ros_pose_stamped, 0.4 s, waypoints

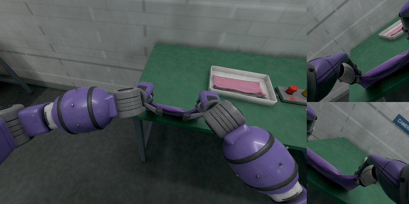R 500 -93 100, 25 0 -97, 97 0 25, 0, tips 15 40 125, 24 50 126, 8 51 126, -10 43 56. L 501 112 99, 25 0 -97, -97 0 -25, 0, tips 15 -39 126, 24 -48 125, 6 -50 127, -10 -43 56. Base. Head 12 50. Camera 139 16 541, 63 13 -77, 21 -98 0
right_pose: {position: {x: 0.4997, y: -0.0932, z: 0.1001}, orientation: {x: 0.703, y: 0.700, z: 0.090, w: 0.087}}
right_gripper: {position: 0.0000}
right_thumb: {thumb_x: 0.0154, thumb_y: 0.0404, thumb_z: 0.1252}
right_index: {index_x: 0.0240, index_y: 0.0501, index_z: 0.1257}
right_middle: {middle_x: 0.0083, middle_y: 0.0508, middle_z: 0.1259}
right_ring: {ring_x: -0.0099, ring_y: 0.0432, ring_z: 0.0556}
left_pose: {position: {x: 0.5013, y: 0.1117, z: 0.0992}, orientation: {x: -0.700, y: 0.703, z: -0.090, w: 0.088}}
left_gripper: {position: 0.0000}
left_thumb: {thumb_x: 0.0146, thumb_y: -0.0386, thumb_z: 0.1258}
left_index: {index_x: 0.0241, index_y: -0.0477, index_z: 0.1248}
left_middle: {middle_x: 0.0061, middle_y: -0.0500, middle_z: 0.1271}
left_ring: {ring_x: -0.0100, ring_y: -0.0427, ring_z: 0.0556}
base: {forward: 0.0000, left: 0.0000, turn_left: 0.000}
head: {pan: 0.209, tilt: 0.874}

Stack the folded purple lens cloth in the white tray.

right_pose: {position: {x: 0.5667, y: -0.0922, z: 0.1837}, orientation: {x: 0.701, y: 0.699, z: 0.098, w: 0.097}}
right_gripper: {position: 0.0008}
right_thumb: {thumb_x: 0.0176, thumb_y: 0.0663, thumb_z: 0.1138}
right_index: {index_x: 0.0197, index_y: 0.0365, index_z: 0.1195}
right_middle: {middle_x: 0.0054, middle_y: 0.0386, middle_z: 0.1186}
right_ring: {ring_x: -0.0099, ring_y: 0.0426, ring_z: 0.0559}
left_pose: {position: {x: 0.5700, y: 0.1121, z: 0.1819}, orientation: {x: -0.698, y: 0.702, z: -0.098, w: 0.100}}
left_thumb: {thumb_x: 0.0177, thumb_y: -0.0683, thumb_z: 0.1137}
left_index: {index_x: 0.0203, index_y: -0.0393, index_z: 0.1203}
left_middle: {middle_x: 0.0047, middle_y: -0.0350, middle_z: 0.1183}
left_ring: {ring_x: -0.0099, ring_y: -0.0424, ring_z: 0.0558}
